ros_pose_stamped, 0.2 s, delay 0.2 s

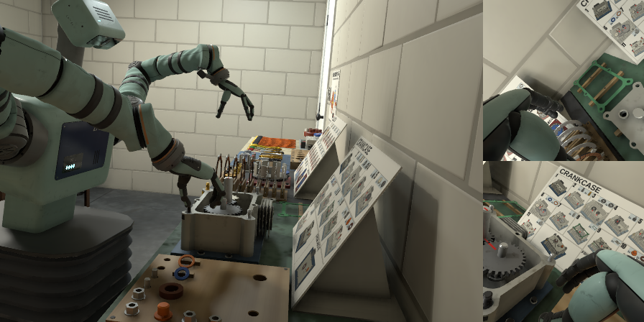R 447 -90 1001, -5 36 -93, 93 36 9, 36, tips 13 14 105, 17 62 105, 4 63 105. L 352 423 1132, 0 0 -100, -99 -16 0, 81, tips 13 10 103, 18 -89 104, 3 -90 105. Camera 741 -872 1241, -26 95 -18, 96 28 6
right_pose: {position: {x: 0.4470, y: -0.0895, z: 1.0011}, orientation: {x: -0.551, y: -0.814, z: -0.139, w: 0.121}}
right_gripper: {position: 0.0358}
right_thumb: {thumb_x: 0.0129, thumb_y: 0.0141, thumb_z: 0.1046}
right_index: {index_x: 0.0174, index_y: 0.0622, index_z: 0.1051}
right_middle: {middle_x: 0.0038, middle_y: 0.0628, middle_z: 0.1053}
left_pose: {position: {x: 0.3524, y: 0.4229, z: 1.1317}, orientation: {x: 0.760, y: -0.650, z: 0.002, w: 0.001}}
left_gripper: {position: 0.0806}
left_thumb: {thumb_x: 0.0127, thumb_y: 0.0103, thumb_z: 0.1033}
left_index: {index_x: 0.0178, index_y: -0.0890, index_z: 0.1043}
left_middle: {middle_x: 0.0034, middle_y: -0.0895, middle_z: 0.1052}

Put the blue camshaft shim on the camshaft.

right_pose: {position: {x: 0.4539, y: -0.1847, z: 0.9838}, orientation: {x: -0.545, y: -0.799, z: -0.188, w: 0.169}}
right_gripper: {position: 0.0347}
right_thumb: {thumb_x: 0.0128, thumb_y: 0.0157, thumb_z: 0.1047}
right_index: {index_x: 0.0174, index_y: 0.0632, index_z: 0.1051}
right_middle: {middle_x: 0.0028, middle_y: 0.0631, middle_z: 0.1054}
left_pose: {position: {x: 0.3521, y: 0.4227, z: 1.1323}, orientation: {x: 0.760, y: -0.650, z: 0.001, w: 0.000}}
